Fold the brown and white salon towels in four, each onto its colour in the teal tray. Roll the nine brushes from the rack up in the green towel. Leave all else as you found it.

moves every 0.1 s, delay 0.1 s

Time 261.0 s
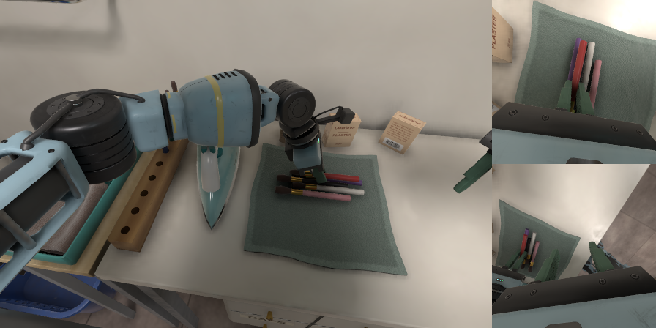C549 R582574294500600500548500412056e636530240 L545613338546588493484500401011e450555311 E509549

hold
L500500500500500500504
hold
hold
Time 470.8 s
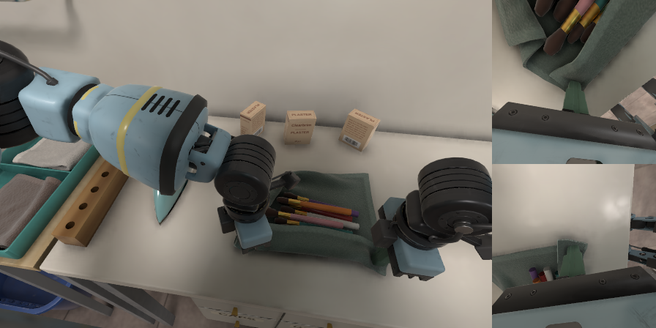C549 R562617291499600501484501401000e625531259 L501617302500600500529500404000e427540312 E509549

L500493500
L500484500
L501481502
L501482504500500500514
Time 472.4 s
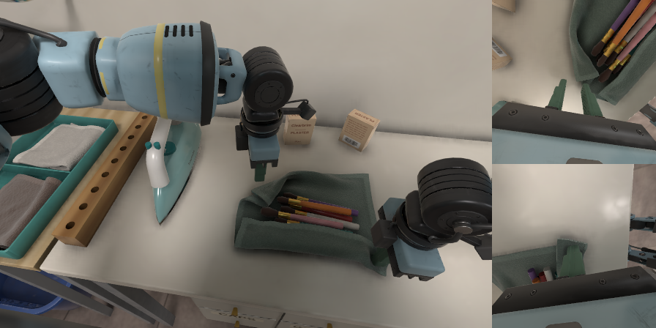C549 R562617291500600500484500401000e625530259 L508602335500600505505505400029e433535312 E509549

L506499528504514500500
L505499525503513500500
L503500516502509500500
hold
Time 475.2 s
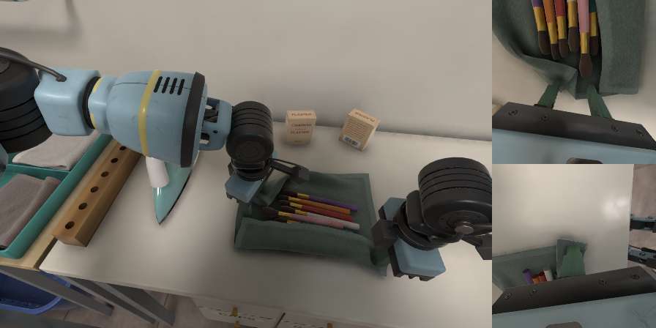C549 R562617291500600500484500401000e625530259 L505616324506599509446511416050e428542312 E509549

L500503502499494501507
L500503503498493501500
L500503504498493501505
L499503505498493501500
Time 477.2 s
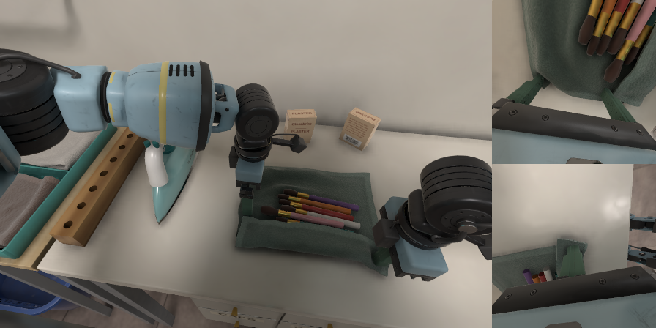C549 R562616291500600501484500401000e625529258 L504616332500600500482500402109e431544313 E509549

hold
hold
hold
L500501501499500501500
L500500501497500501497
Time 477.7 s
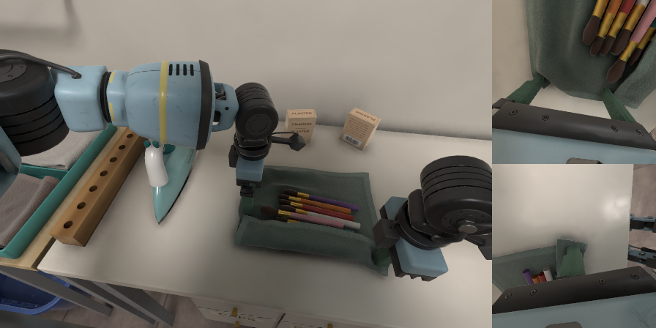C549 R562616291500600501484500401000e625529258 L504616332500600500484500401109e431544313 E509549

L500499501496500501496
L500499502496500500500
L500500503
L500501505499499501500
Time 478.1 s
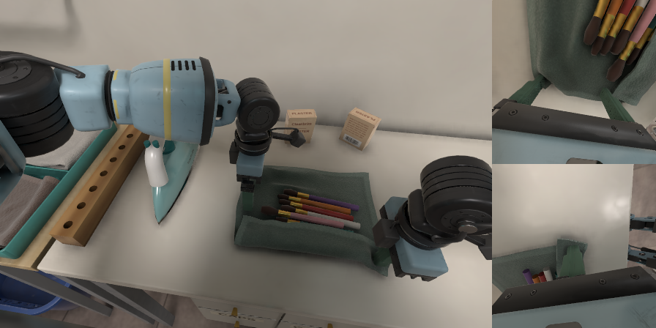C549 R562616290500600501484500401000e625529258 L504616333500600495484495401105e433544313 E509549

L500501506
L499501508
L499501510499500500504
L500501510
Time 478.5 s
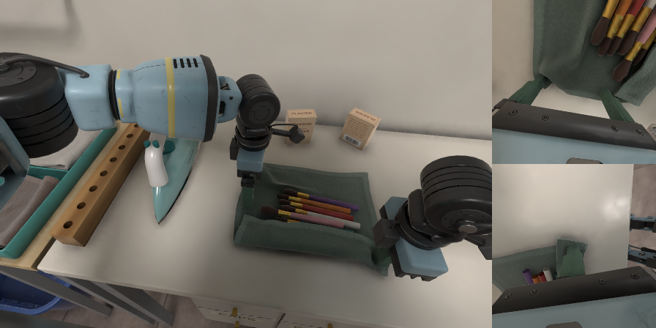C549 R562616291500600501484500401000e625529258 L504616336499600495484495401105e434545313 E509549

L500501507
L500501503500499500497
hold
hold
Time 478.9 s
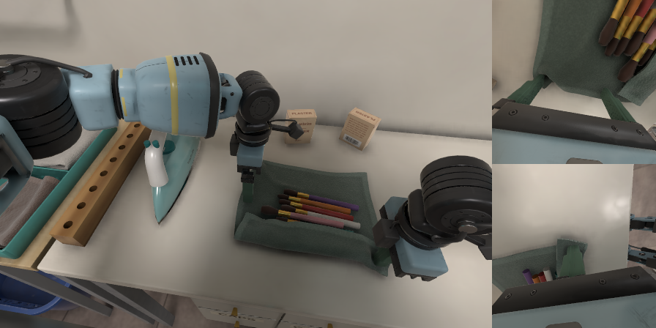C549 R562616291500600501484500401000e625529258 L504615338499600494485494401106e435545313 E509549

L500501500499500500500
hold
hold
R501499499 L500494500499500500495e500493500
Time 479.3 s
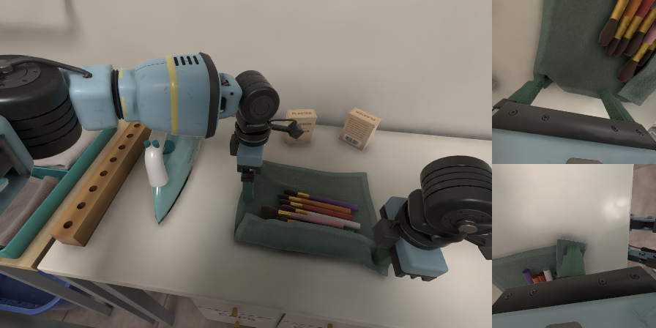C549 R562616291500600501484500401000e625529258 L504615338499600494485494401106e435545313 E509549

R501496499499500500500 L500486499499500500489
R501494500 L500482499
R500492501499500500500 L500483499499501500495
R500491501 L500486499
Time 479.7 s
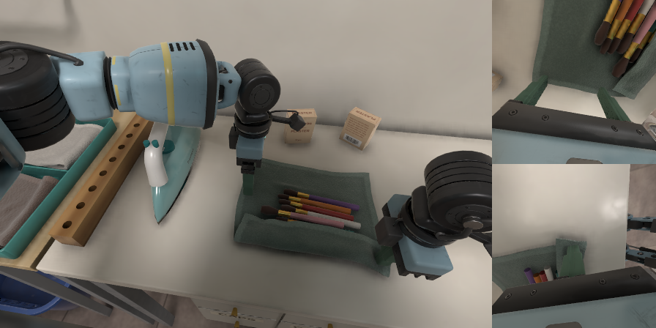C549 R562613290500600500484499401000e625528257 L504609338499600493485493401090e434542312 E509549

R500491501498500500514 L501489497498500501485
R500489503495500500509 L501490492495500501500
R500488506492500501515 L501490485492500501484
R500487511490500502500 L501492477491500502500
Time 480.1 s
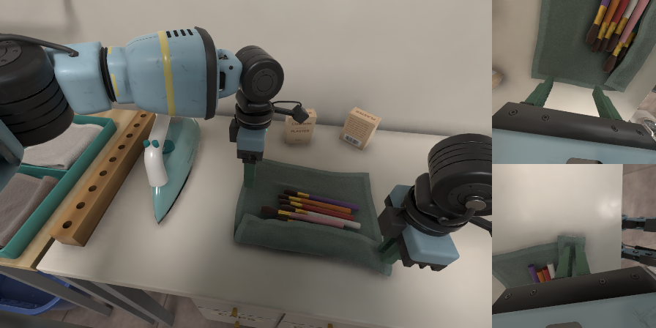C549 R562609291499600494484494401008e625527257 L504604335498599488484488402068e434540312 E509549

R500487514490500502510 L501493472491500502484
R500489516490500501500 L501494472490500501500e500499500
R500492516490500501505 L500496476490500501493e501500500
R501496516490500502500 L500499482491500501500
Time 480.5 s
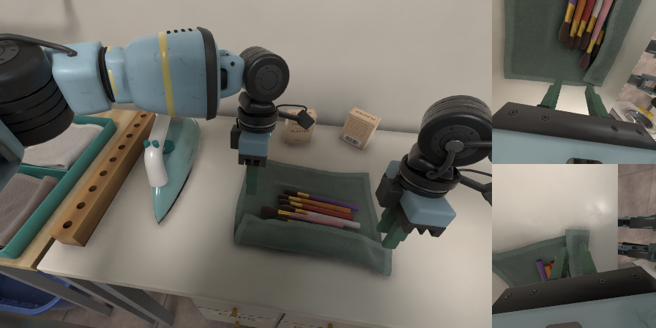C549 R563604298497598479484479404027e621526262 L504602324496596474485474405039e434540312 E509549

R501499515490500502505 L500503487492500501493
R501500514490500501500 L500505491493500501500
R501501513491500501500 L500506493494500501500
R500501508495500501500 L500504496
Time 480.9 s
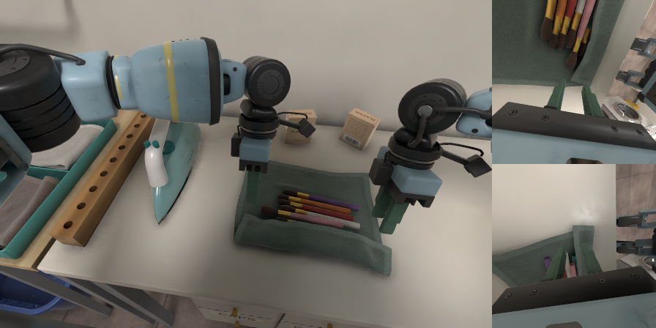C549 R563604304494593464485464408032e616528268 L504603318494593463485463408032e435542312 E509549

hold
R500500500
hold
R500501500499500500500 L500500500499500500500
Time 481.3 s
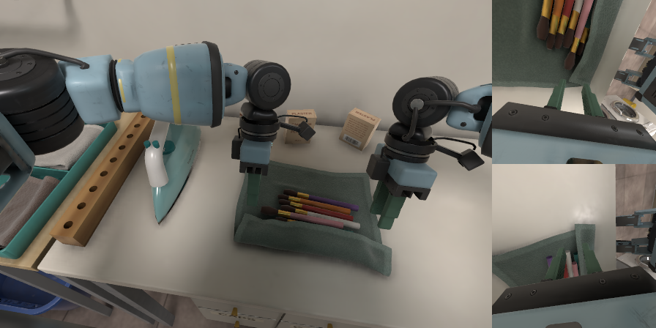C549 R563604305493592462485461409032e614530270 L504604318494592462485461409032e436543313 E509549

R500502499494500501500 L500502500494500501500
R500503498490500502500 L500503500489500502500
R499504498487500502500e488508511 L500504501487500502500
R499504497487500502500 L500504500487500502500
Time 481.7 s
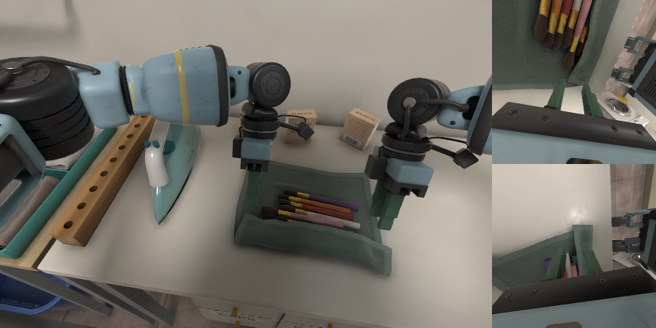C549 R563605305492588453486452413032e612532272 L504604318492587452486451414032e438546312 E509549

R499504497487500502500 L500505499487500502500
R500504497487500502503 L500505498487500502503
R500505497487500502500 L500504498487500502500
R500505496487500502495 L500505498487500502496
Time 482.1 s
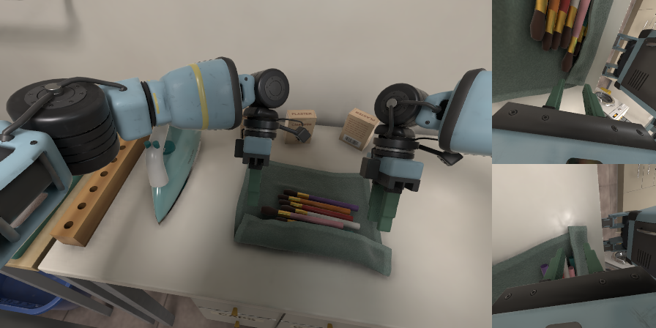C549 R563607304489576436488435425035e607537277 L504606317490576436488435425035e445552312 E509549

R500505496487500501500 L500505497487500502500
R499505497488499501500 L500505497488500502500
R499507497492500501500 L500507498493501501500
R500509497 L500510498
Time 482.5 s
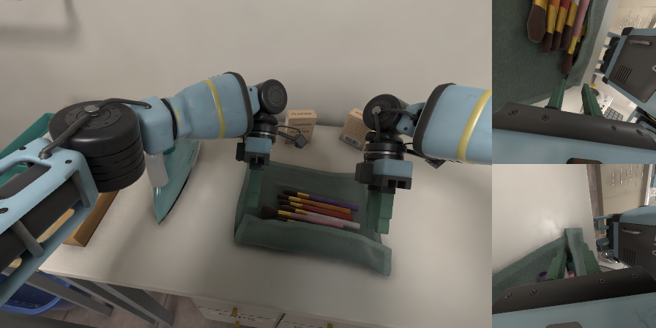C549 R562609302488563423490422438030e602544281 L504609316488563423490422438031e453558309 E509549

R500509496 L499509496500500501500
R499507495 L499507495
R499504495 L499504495e495498502
R499502494 L499502494
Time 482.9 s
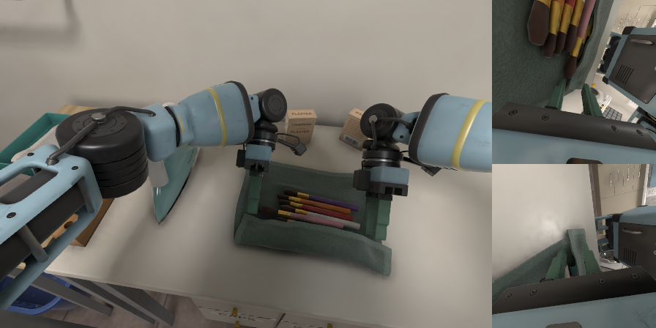C549 R562612300487562423490422439030e602546281 L504612315487562423490421439030e454561309 E509549

R499502492 L498501493
R499502491e504496497 L498501491
R499502490e505495497 L498502490
R499501489 L498502490
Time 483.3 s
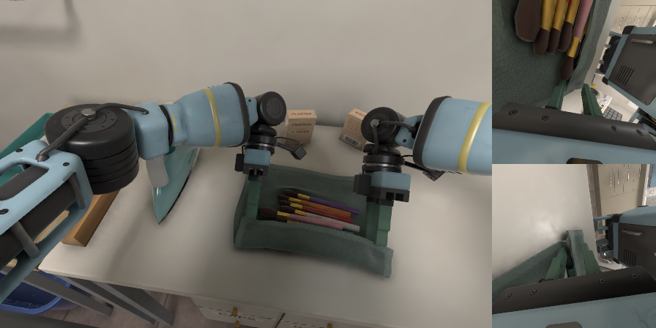C549 R562612298487563423490422438030e604546280 L503612312487562423490422439031e450560310 E509549

R499501492 L499501493
hold
hold
hold
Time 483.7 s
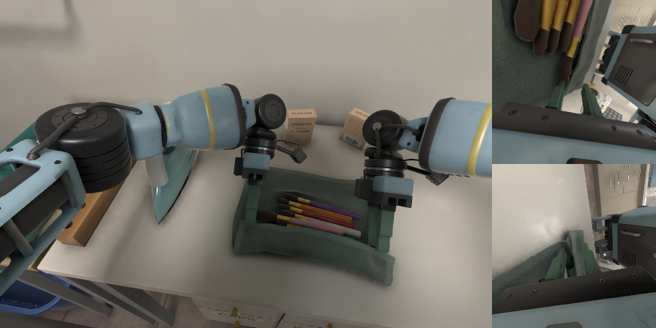C549 R561612295487562423490422438030e605544279 L503612309487562423490422439030e447560310 E509549

R501500501 L500500501
R501498501 L501499502
L503499501
L505499500
L507499498
